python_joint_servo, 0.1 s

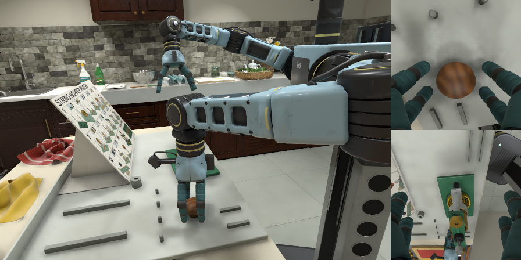R joints 114 22 -100 67 -56 92 23, 527 -70 241, -10 24 -97, -92 -38 0, 112, tips 18 -66 131, 19 66 131, -19 66 131, -19 -66 131. L joints 111 80 -120 121 -92 81 -42, 392 333 41, -1 0 -100, 14 -99 0, 62, tips 19 39 131, 19 -39 131, -19 -39 131, -19 39 131. Torso joints 662. Base. Camera 295 754 377, 19 -92 -34, -98 -18 -4
right.servo_j([1.985, 0.390, -1.738, 1.173, -0.976, 1.610, 0.404])
right.gripper.move(0.112)
right.move_thumb(0.018, -0.066, 0.131)
right.move_index(0.019, 0.066, 0.131)
right.move_middle(-0.019, 0.066, 0.131)
right.move_ring(-0.019, -0.066, 0.131)
left.servo_j([1.943, 1.399, -2.092, 2.108, -1.597, 1.411, -0.738])
left.gripper.move(0.062)
left.move_thumb(0.019, 0.039, 0.131)
left.move_index(0.019, -0.039, 0.131)
left.move_middle(-0.019, -0.039, 0.131)
left.move_ring(-0.019, 0.039, 0.131)
torso.move(0.662)
base.move(0.000, 0.000, 0.000)

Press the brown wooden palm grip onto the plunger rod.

left.servo_j([1.942, 1.400, -2.092, 2.109, -1.599, 1.409, -0.738])
left.move_middle(-0.019, -0.038, 0.131)
